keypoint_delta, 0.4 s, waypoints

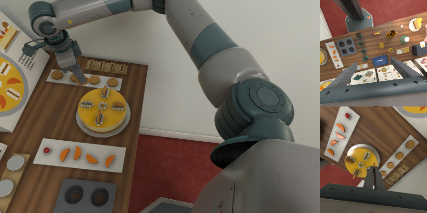R -211 626 515, 18 98 8, -39 0 92, 6. L -265 369 -175, 0 100 0, -17 0 -98, 128. Base. Camera 801, 11 83 55, 99 -13 0

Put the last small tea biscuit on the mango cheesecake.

R504501467495500477513500490 L500500500500501500500500500 B500500500
